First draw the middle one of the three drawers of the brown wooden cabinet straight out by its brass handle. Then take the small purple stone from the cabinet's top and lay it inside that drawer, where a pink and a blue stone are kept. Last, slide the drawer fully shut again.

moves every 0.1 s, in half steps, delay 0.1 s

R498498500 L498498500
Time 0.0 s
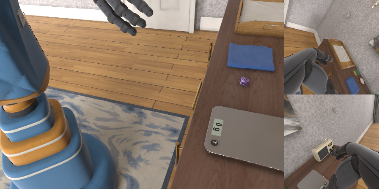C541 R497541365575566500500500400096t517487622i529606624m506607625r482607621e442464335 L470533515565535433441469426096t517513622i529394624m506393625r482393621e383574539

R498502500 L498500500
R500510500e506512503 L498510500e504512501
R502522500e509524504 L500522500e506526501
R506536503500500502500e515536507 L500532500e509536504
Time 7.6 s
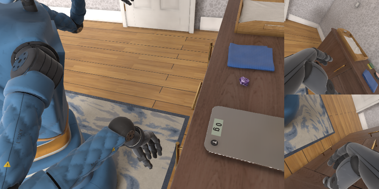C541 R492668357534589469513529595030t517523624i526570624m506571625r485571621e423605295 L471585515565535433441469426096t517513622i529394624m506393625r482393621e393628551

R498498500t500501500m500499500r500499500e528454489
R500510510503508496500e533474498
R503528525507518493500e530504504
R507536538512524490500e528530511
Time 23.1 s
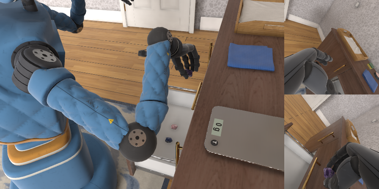C541 R527629422534594494543491590023t514522624i525561625m506562625r487554621e485612332 L470585515565535433441469426096t517513622i529394623m506393625r482393621e393628551

R466594516498478500500
R478598510498480500500
R484600507498482500500
R491602504498488502500
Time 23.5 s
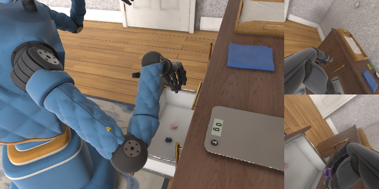C541 R520651425535594497527492596023t514522624i525561625m506562625r487554621e479620329 L470585515565535433441469426096t517513622i529394623m506393625r482393621e393628551

R495602505498492502500
R500602502
R506600499500498500500
R511600498t502509499m500495498
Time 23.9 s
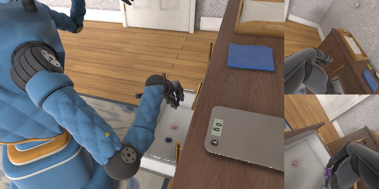C541 R520674426534594498522494597023t514522624i525561625m506562625r487554621e474628331 L470585515565535433441469426096t517513622i529394624m506393625r482393621e393628551

R513600498502498500500
R513600498
R513600496
R511600498500498500500
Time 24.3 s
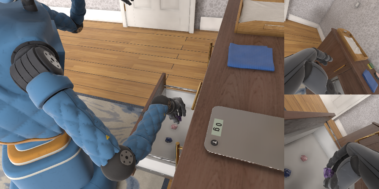C541 R523697426534594499521494598023t515521624i525561625m506561625r487554621e471635336 L470585515565535433441469426096t517513622i529394624m506393625r482393621e393628551

R511600498
R508596500
R504592499
R502574498
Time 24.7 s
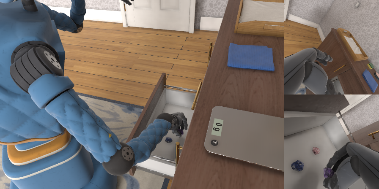C541 R525720426534594499520494598023t515521624i525561625m506561625r487554621e470641345 L470585515565535433441469426096t517513622i529394624m506393625r482393621e393628551

R502554498
R500536500
R500520500t500507499i500496499m500497499
Rt500502500i500499500m500499500
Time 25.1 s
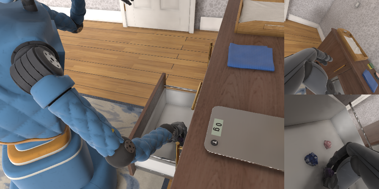C541 R526732426534594499520493598023t515521624i525561625m506561625r487554621e471643351 L470585515565535433441469426096t517513622i529394624m506393625r482393621e393628551

Rt501500500i500501500m500501500r500501500
Rt501499500i500502500m500502500r500502500
Rt500499500i500502500m500503500r500503500
Rt500498500i500503500m500503500r500503500
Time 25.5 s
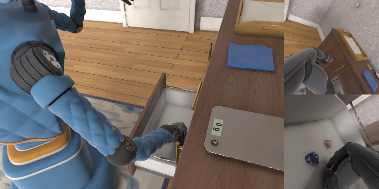C541 R526732426534594499520493598026t515519624i525562625m506563625r487556621e471643351 L470585515565535433441469426096t517513622i529394624m506393625r482393621e393628551

Rt501495500i501508500m500507500r499507500
Rt501491499i502518499m500513499r498517500
Rt502487499i502522499m500514500r498521500
Rt503488499m500510500
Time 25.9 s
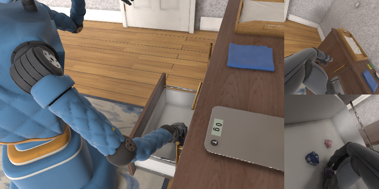C541 R526732426534594499520493598042t515515624i526574625m506573625r486568621e471643351 L470585515565535433441469426096t517513622i529394624m506393625r482393621e393628551

R494498499t503491499i500503500r499508500
R494496499i500497501
R496478499502500500500t502497500i500496501r500501500
R498454500502502500500t501500501
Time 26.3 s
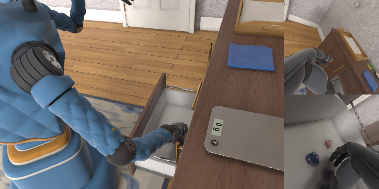C541 R526732426534594499520494598060t518505622i527582625m506580625r484580621e470643350 L470585515565535433441469426096t517513622i529394624m506393625r482393621e393628551

R499426506502508500500t499505501i500499500
R500406512504514501500t499508501i500499500
R501398516506522499500t499508500
R500398520509530498500e475514491
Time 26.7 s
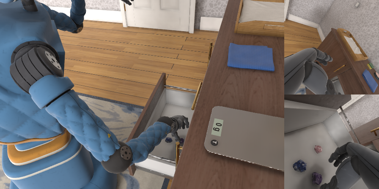C541 R526715427534594499528491596054t517509624i527580625m506580625r484580621e466643343 L470585515565535433441469426096t517513622i529394624m506393625r482393621e393628551

R495406526511534498500
R491414527511536498500t500502500i500498500m500498500r500498500
R483424527511536498500t500503500m500499500
R476432530513536496500t500505500i500497500m500498500r500495500
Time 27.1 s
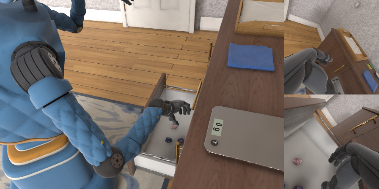C541 R525695433534594497552483584049t517513623i526579625m506579625r485579621e459649346 L470585515565535433441469426096t517513622i529394623m506393625r482393621e393628551

R466438530513536494500i500496500m500496500
R456442530511534494500t500502500i500498500m500498500r501494500
R447446533512534492500t500505499i500496499m500497499
R440452536514534492500t500503500i500495500m500495500r500496500
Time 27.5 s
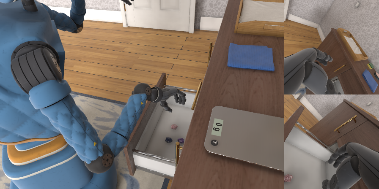C541 R517682440537593497571473565042t517517623i526576625m506576625r485573621e447658357 L470585515565535433441469426096t517513622i529394624m506393625r482393621e393628551

R430456536514534492500t500503500m500495500r500496500e435526563
R424460535514532490500t500505500i499494500m500494500r500495500e458516549
R418466534514532488500t500509501m500495500r500495500e481508537
R415478531514532488500t500509500i500495500m500495500r500494500e489504537
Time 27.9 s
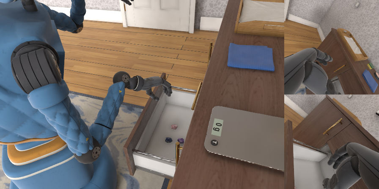C541 R500672448543590497584461537028t517524623i525568625m506569624r486567621e436662368 L470585515565535433441469426096t517513622i529394623m506393625r482393621e393628551

R412494524515532486500t500503500i500496500m500495500e467506537
R414516516513530486500t500501500i500498500m500498500e441506534
R422544504510530488500t500503499i500498499e432504524
R432566491510534488500t500501500i500498500m500498500e440502517
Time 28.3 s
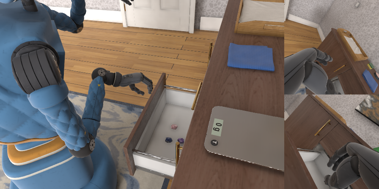C541 R484673452550586496586451515020t517528623i525565625m506565625r486563621e425663374 L470585515565535433441469426096t517513622i529394624m506393625r482393621e393628551

R446580482508534489500t500501500i500499500m500499500
R457582478507534493500t500504499i500498499m500498499
R466584475509536496500t499500500i500501500m500499500e480496529
R477584473509536498500t500503499i500499500m500499500e513498531
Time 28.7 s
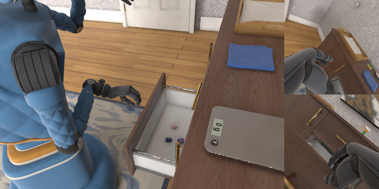C541 R473691448554583487582444489015t517532623i525563624m506563624r486563621e416663379 L470585515565535433441469426096t517513622i529394624m506393625r482393621e393628551

R497574471506528499500t500503499i500498500m500499500e534500523
R515558474504520499500t500499501i500500501m500500501e534500514
R528530479t500499500i500501500m500499500
R538508483t500502500i500499500
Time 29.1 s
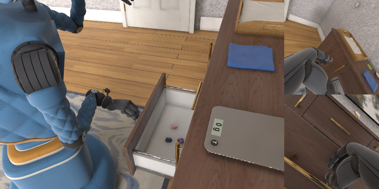C541 R473706442553582480577443471014t517532623i525563625m506563625r486563621e422663382 L470585515565535433441469426096t517513622i529394623m506393625r482393621e393628551

R546498480t500499501i500500501m500501500
R553498477t500498501i500500501
R575498469i500501500m500506502r500501500
R588498466m500507502e551496475
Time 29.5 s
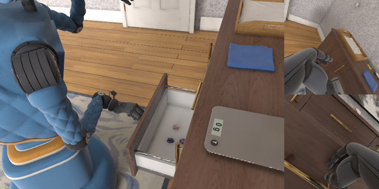C541 R485707437553582480577443471012t517531624i525563625m506557623r486562621e428663378 L470585515565535433441469426096t517513622i529394623m506393625r482393621e393628551

R594498463e562494473
R594498463502500502500m500509502e560492475
R596498463m500510503r500501500e553490477
R596496463m500511503e549490479
